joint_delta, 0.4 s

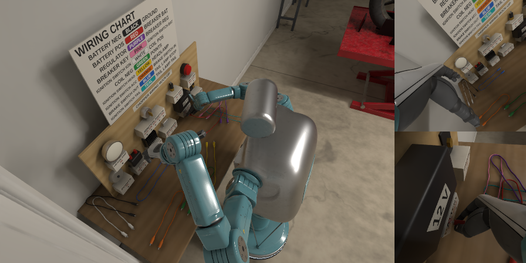R joints 71 38 -64 99 -138 91 -13, 618 -204 859, 59 43 -68, -8 -81 -58, 0, tips 11 40 123, 16 58 125, 7 45 63. L joints 33 124 32 107 125 -93 32, 329 342 1283, 0 0 -100, -100 0 0, 96, tips 15 12 123, 21 -106 124, 4 -106 125. Torso joints 231. Base. Camera 13 600 1927, 35 -52 -78, -87 -49 -6

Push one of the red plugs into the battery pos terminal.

R498505501507498500503500t509520491i504479491m500500500 L500501500501500500501500 B500500500
